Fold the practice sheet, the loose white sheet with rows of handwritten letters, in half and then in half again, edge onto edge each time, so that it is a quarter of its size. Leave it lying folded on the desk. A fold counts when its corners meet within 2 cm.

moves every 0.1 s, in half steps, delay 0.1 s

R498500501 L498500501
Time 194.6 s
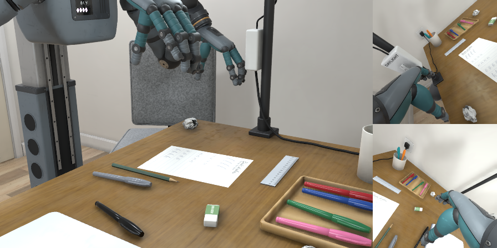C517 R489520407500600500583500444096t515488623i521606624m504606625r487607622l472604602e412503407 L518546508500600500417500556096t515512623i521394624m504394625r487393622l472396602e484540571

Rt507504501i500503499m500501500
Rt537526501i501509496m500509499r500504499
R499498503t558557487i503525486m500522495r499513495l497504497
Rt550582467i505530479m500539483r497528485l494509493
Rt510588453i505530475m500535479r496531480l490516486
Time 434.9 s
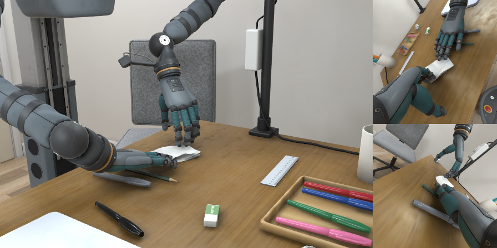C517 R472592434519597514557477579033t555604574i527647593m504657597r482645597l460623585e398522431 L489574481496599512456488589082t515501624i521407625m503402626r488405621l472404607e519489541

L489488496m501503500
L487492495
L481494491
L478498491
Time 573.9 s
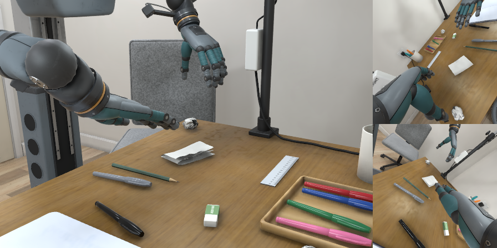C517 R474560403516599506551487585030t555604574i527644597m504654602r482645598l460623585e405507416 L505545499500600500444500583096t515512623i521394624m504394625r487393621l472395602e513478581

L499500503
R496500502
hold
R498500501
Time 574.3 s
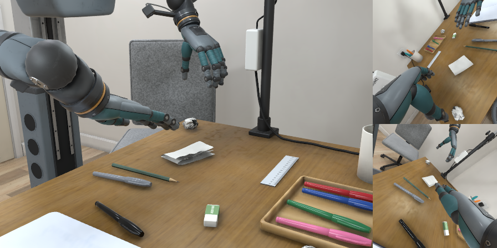C517 R474561403516599506551487585030t555604574i527644597m504654602r482645598l460623585e405507416 L505545499500600500444500583096t515512623i521394624m504394625r487393621l472395602e513478581

hold
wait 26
Rt502499501i500499502
Rt518484510i498492509m500494506r500498502l500500501
Rt522456528i497481517m500480515r502491509l501498503
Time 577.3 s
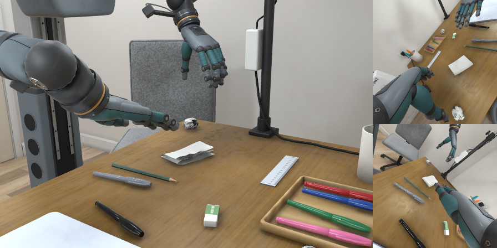C517 R474561403516599506551487585030t557603575i527643598m504653602r482645598l460623585e405507416 L505545499500600500444500583096t515512623i521394624m504394625r487393621l472395602e513478581

Rt503427543i496473521m500471519r503480515l504493508
Rt461410542i496474517m500464516r504472518l509487513
Rt442424522m500475509r503473514l510485513
Rt453456506i499488505m500483504r502482508l506491508
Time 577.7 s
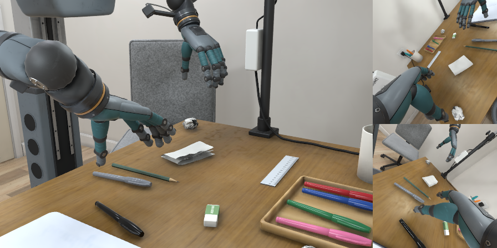C517 R474561403516599506551487585081t553520624i522614621m504617623r486620616l467614595e405507416 L505545499500600500444500583096t515512623i521394624m504394625r487393621l472395602e513478581

Rt476479497l502497503
Rt491492498i500497501l501497502
hold
Rl502498501
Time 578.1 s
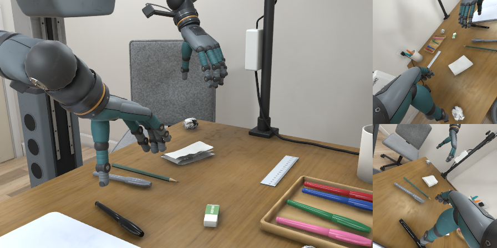C517 R474561403516599506551487585096t516488623i521606624m504607625r487608621l471606601e405507416 L505545499500600500444500583096t515512623i521394624m504394625r487393621l472395602e513478581

Rt499500500l501499501
Rl501500500
hold
hold
hold
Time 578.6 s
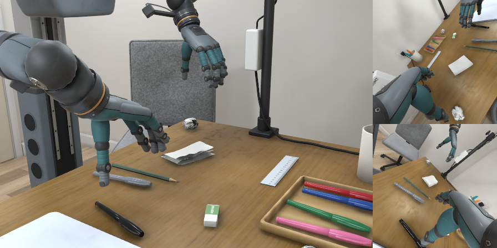C517 R474561403516599506551487585096t515488623i521606624m504607625r487607621l473603603e405507416 L505545499500600500444500583096t515512623i521394624m504394625r487393621l472395602e513478581

hold
hold
hold
hold
